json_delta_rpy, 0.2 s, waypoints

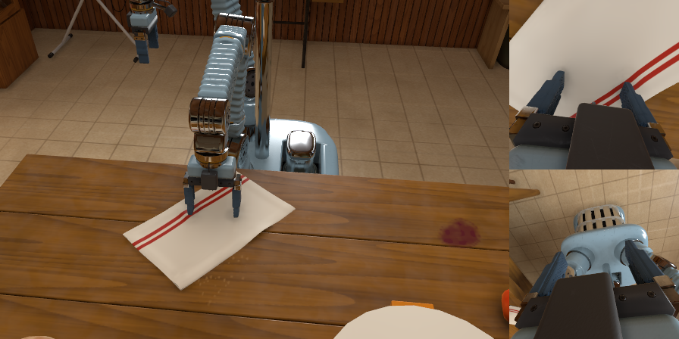R 312 17 887, 0 0 -100, 0 -100 0, 94. L 31 548 776, -1 14 -99, 100 3 0, 90. Camera -132 1281 1490, 8 -77 -63, -99 -10 1

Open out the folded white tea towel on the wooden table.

{"right": {"position": {"x": -0.1, "y": 0.3, "z": -0.1}}, "left": {"position": {"x": 27.1, "y": -0.8, "z": -2.4}, "rotation": {"roll": 0.0, "pitch": 0.0, "yaw": 10.5}}}
